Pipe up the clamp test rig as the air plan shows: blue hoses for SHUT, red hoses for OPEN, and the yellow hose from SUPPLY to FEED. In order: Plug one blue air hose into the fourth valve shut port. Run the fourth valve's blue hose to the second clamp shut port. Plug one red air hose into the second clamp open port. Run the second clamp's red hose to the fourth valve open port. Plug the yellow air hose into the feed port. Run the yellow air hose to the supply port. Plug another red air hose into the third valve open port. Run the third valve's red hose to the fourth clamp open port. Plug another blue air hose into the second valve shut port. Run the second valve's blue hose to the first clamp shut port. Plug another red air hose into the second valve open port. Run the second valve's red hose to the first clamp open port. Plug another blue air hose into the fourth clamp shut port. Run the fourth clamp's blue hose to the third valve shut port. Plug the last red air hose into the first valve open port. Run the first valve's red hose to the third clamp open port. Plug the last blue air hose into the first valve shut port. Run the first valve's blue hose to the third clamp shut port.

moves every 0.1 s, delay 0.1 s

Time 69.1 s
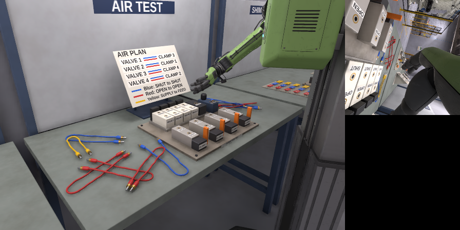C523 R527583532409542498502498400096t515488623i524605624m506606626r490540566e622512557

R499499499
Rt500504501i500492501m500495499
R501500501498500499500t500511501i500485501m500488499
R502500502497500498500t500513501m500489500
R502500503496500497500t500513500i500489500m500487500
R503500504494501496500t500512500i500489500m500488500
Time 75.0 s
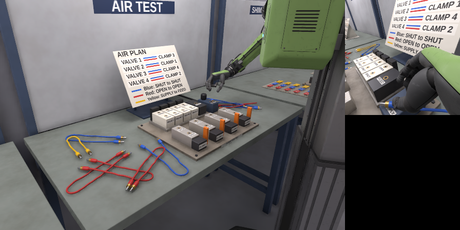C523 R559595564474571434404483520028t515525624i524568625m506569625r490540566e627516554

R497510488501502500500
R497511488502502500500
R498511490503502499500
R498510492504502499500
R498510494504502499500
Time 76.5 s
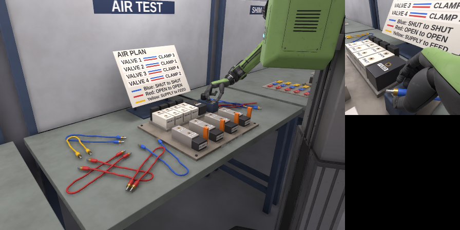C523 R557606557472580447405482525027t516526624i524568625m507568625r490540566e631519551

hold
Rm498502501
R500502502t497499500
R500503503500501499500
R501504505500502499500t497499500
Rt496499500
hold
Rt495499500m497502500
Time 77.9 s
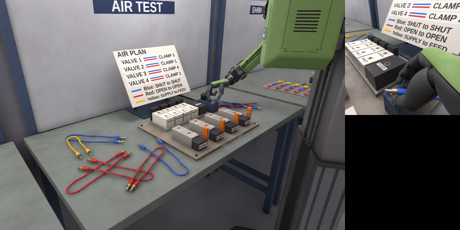C523 R557607558471581448405482525020t518529624i524564625m507562625r490540566e631520551

Ri500496500m499496500
Rt497503500i500496500m499496500
Rt497503500i500496500m499495500
Rt498499500i500496500
Ri500495500m499500500
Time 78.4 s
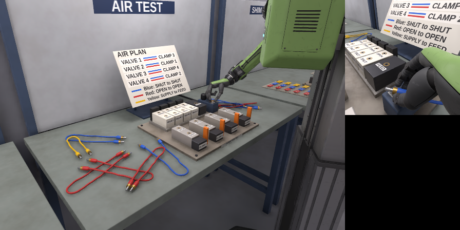C523 R557607558471580448405482525012t517532624i524558625m507559625r490540566e631520551

Ri500495500
R502503502i500495500
Rt499503499i500499499m499498499
Rt499508498i499497498m499495498r500500498
Rt500513496i498495497m499493497r500500497
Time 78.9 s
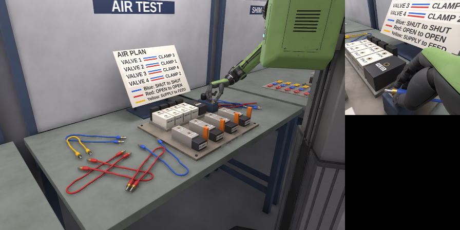C523 R557607558471580448405482525011t517531624i524555626m507559625r490540566e631520551

R501502502t499513497m499493498
Rm499494498r500500497
Ri499494498r500500497
Rt499512496
Rt499509497i499496498m500496498
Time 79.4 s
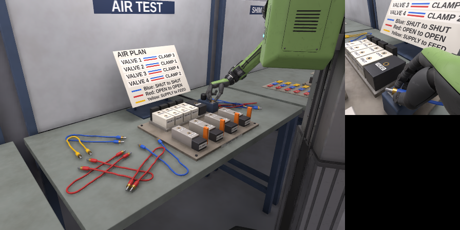C523 R557607558471580448405482526008t517533624i523554625m506557624r490541561e631520551

Rt500503499i500499499m500499499r500500501
Rt500499500i500501500m500501500
Rt500498500i500502500m500502500
Rt499496500i500503500m500504500
Rt499495500i500504500m500505500
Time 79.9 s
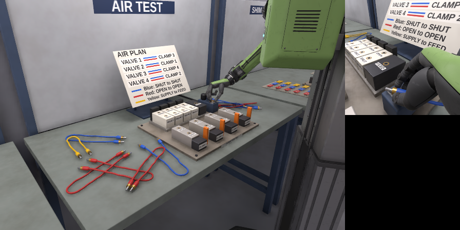C523 R557607558471580448405482526010t518532624i524556625m507558624r490541561e631520551

Rt497494500i500508500m499508501r500500502
Rt496493501m499509502r500500503
Rt495493501m499510502r500500504
R499501502500500499500t495492502m499511503
Rt494491502m499512503
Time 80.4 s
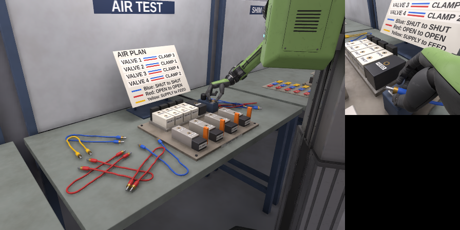C523 R557607558471581448405482526017t518530623i524564625m506560624r490540565e631520551

Rm499513503
Rt493489502
Rm499514503
Rt493488501
Rt492484501i500503501m499517502
Rt492482501m499518502
Rt492482501m499519502
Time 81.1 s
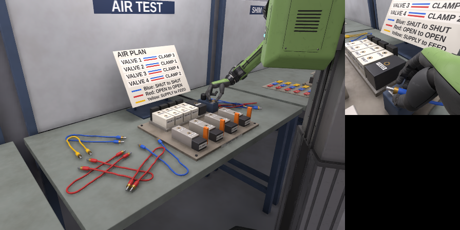C523 R557607558471581448405482526019t517530624i524565625m506562624r490541566e631520551

Rt491481501i500501500m499519502
Rt491481501m499519502
R498502505t491481501
R499502507t490480501m498520503
R499502509
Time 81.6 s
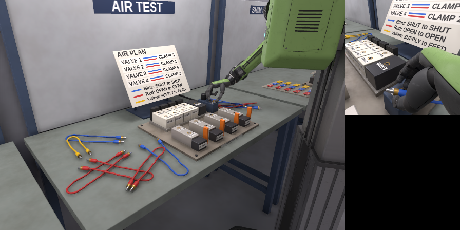C523 R558607558470580448405481526025t517527624i524568626m507566624r490541566e631520551

R499502510t496496501i500499500m499506502
R499503510500501498500t499507499i500496499m499498499r500500499
Rt500515497i499494498m499495498r500500497
Rt500517496i499494498m498495498
Rt499497501i500504501m499504502r500500502
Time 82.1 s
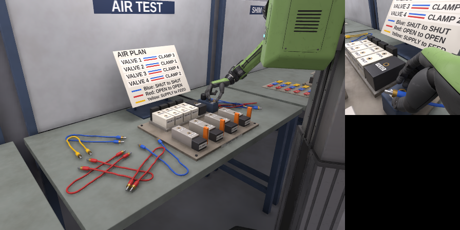C523 R557606559471581449405481524021t516528624i523564625m508564624r490541565e631520551

R501503505m499509503
Rt499489502m499510503
Rt499494501m498510503
Rm498511503
Rt498495501m498511503
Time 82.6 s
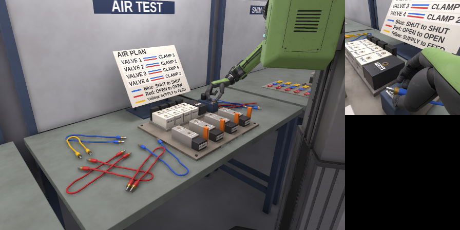C523 R558606559471581449405481525022t516528624i523568626m508563624r490541566e631520551

R499502505t499503501i500494500m498498501
Rm498496501
Rt499504500i500494500m498495500
Rt498505500i500494500m499495500
Rt497500500i500494500m499501501
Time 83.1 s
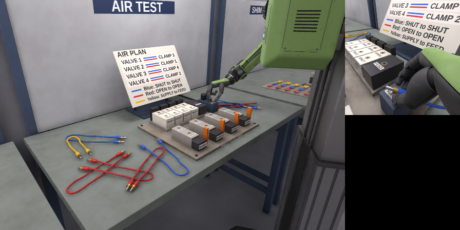C523 R557607560471581449405482525014t518531625i523562626m507558625r490541566e631520551

Ri500494500
Ri500494499m500502500
hold
Rt499508498m500497499r500500499
Rt499514496i499494498m499494498r500500497
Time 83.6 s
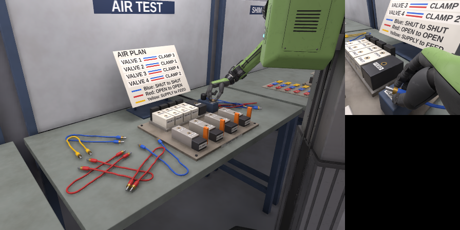C523 R557607560471581449405482526011t517531625i524556626m507557625r490541566e631520551

Rt499520494i498492497m499492497
Rr500500497
Rt500519494i498491497r500500497
R501500501500499500500
R501499501501497500500i498491496r500500497
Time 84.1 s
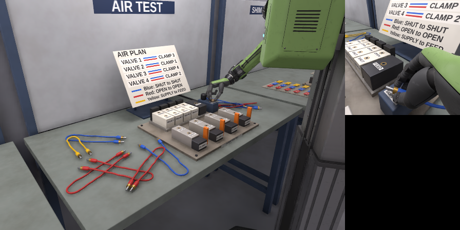C523 R557607560471581449405482526008t517532625i524555626m507556625r490541562e631520551

R501498501502496500500
R501497500503495501500t501516495i498492497r500501497
R501496499503494502500t501513496i498494498m499494497r500501497
R501495498503494502500
R500495499503494502500r500501498
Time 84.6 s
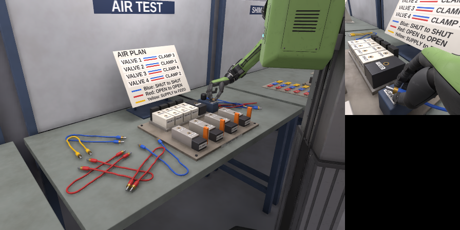C523 R558605560474583450404479516009t517532625i524556626m506557625r490542557e630518552

R500496499503494502500i499493497
R500496499503494502500
R500496498504493502500
R501496498504494502500
R500496499503494503500
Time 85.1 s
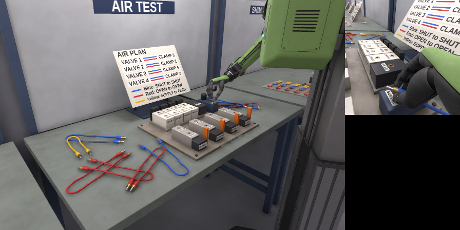C523 R558603560476585453403474503009t517532625i524556625m506556625r490542556e628516554

R500495499503494503500
R500495499503494503500
R500496498503494502500
R500496498503494502500
R500496498503494503500
